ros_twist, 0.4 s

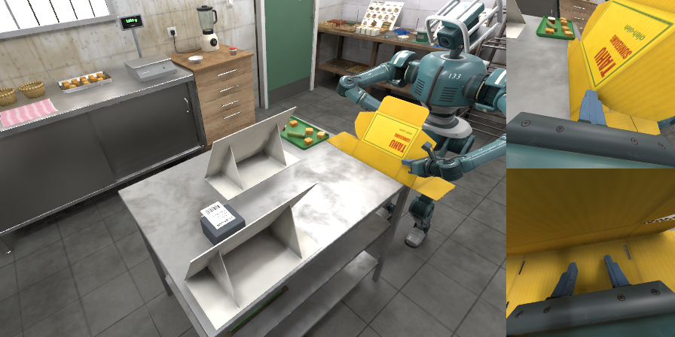R 462 -42 838, 81 1 -59, 1 -100 1, 50. L 505 121 904, -31 -84 -43, -94 35 0, 0. Base. Camera 1557 525 1634, -46 -65 -60, -79 61 -6

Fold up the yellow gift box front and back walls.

right_twist: {linear: {x: 0.000, y: 0.000, z: 0.000}, angular: {x: 0.00, y: 0.00, z: 0.00}}
right_gripper: {position: 0.050}
left_twist: {linear: {x: -0.047, y: -0.011, z: -0.027}, angular: {x: 0.31, y: -0.11, z: 0.08}}
left_gripper: {position: 0.000}
cmd_vel: {linear: {x: 0.000, y: 0.000}, angular: {z: -0.002}}
